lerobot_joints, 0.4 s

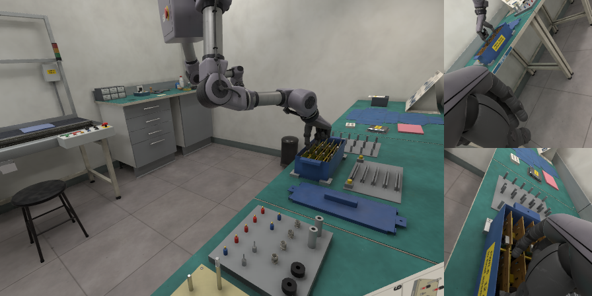R joints -17 16 103 20 -49 -8, 384 -338 91, 1 0 -100, 99 17 1, 32, tips 15 14 124, 23 78 125, 5 44 74, -11 40 66, -27 38 59. L joints 8 26 86 68 -96 -95, 408 324 133, 5 -9 -99, 10 99 -9, 8, tips 15 -35 124, 21 -58 125, 5 -58 125, -11 -40 66, -27 -38 59. Torso joints 645. Base. Camera -273 -985 427, 34 87 -36, 92 -39 -6
{"right_j1.pos": -17.0, "right_j2.pos": 16.3, "right_j3.pos": 103.3, "right_j4.pos": 20.4, "right_j5.pos": -48.5, "right_j6.pos": -8.1, "right_grip.pos": 33, "right_thumb_x.pos": 15.3, "right_thumb_y.pos": 14.4, "right_thumb_z.pos": 124.3, "right_index_x.pos": 23.3, "right_index_y.pos": 78.1, "right_index_z.pos": 125.3, "right_middle_x.pos": 5.0, "right_middle_y.pos": 43.9, "right_middle_z.pos": 74.3, "right_ring_x.pos": -11.3, "right_ring_y.pos": 40.0, "right_ring_z.pos": 65.8, "right_little_x.pos": -27.0, "right_little_y.pos": 37.6, "right_little_z.pos": 59.1, "left_j1.pos": 8.0, "left_j2.pos": 26.2, "left_j3.pos": 85.8, "left_j4.pos": 68.3, "left_j5.pos": -95.8, "left_j6.pos": -94.9, "left_grip.pos": 8, "left_thumb_x.pos": 15.0, "left_thumb_y.pos": -35.4, "left_thumb_z.pos": 124.2, "left_index_x.pos": 21.5, "left_index_y.pos": -58.5, "left_index_z.pos": 125.0, "left_middle_x.pos": 5.0, "left_middle_y.pos": -58.3, "left_middle_z.pos": 125.4, "left_ring_x.pos": -11.3, "left_ring_y.pos": -40.1, "left_ring_z.pos": 65.6, "left_little_x.pos": -27.1, "left_little_y.pos": -37.6, "left_little_z.pos": 59.2, "t1.pos": 644.5, "forward.pos": 0.0, "left.pos": 0.0, "turn_left.pos": 0.0}

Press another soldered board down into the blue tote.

{"right_j1.pos": -18.5, "right_j2.pos": 17.6, "right_j3.pos": 105.4, "right_j4.pos": 19.9, "right_j5.pos": -48.8, "right_j6.pos": -5.5, "right_grip.pos": 33, "right_thumb_x.pos": 15.4, "right_thumb_y.pos": 14.2, "right_thumb_z.pos": 124.3, "right_index_x.pos": 23.2, "right_index_y.pos": 78.6, "right_index_z.pos": 125.6, "right_middle_x.pos": 5.0, "right_middle_y.pos": 43.7, "right_middle_z.pos": 74.6, "right_ring_x.pos": -11.3, "right_ring_y.pos": 40.0, "right_ring_z.pos": 65.7, "right_little_x.pos": -27.0, "right_little_y.pos": 37.6, "right_little_z.pos": 59.0, "left_j1.pos": 8.0, "left_j2.pos": 26.2, "left_j3.pos": 85.8, "left_j4.pos": 68.3, "left_j5.pos": -95.8, "left_j6.pos": -94.9, "left_grip.pos": 8, "left_thumb_x.pos": 14.7, "left_thumb_y.pos": -35.9, "left_thumb_z.pos": 124.2, "left_index_x.pos": 21.3, "left_index_y.pos": -58.5, "left_index_z.pos": 125.0, "left_middle_x.pos": 5.0, "left_middle_y.pos": -58.4, "left_middle_z.pos": 125.4, "left_ring_x.pos": -11.4, "left_ring_y.pos": -40.1, "left_ring_z.pos": 65.7, "left_little_x.pos": -27.6, "left_little_y.pos": -37.5, "left_little_z.pos": 58.8, "t1.pos": 644.5, "forward.pos": 0.0, "left.pos": 0.1, "turn_left.pos": 0.0}
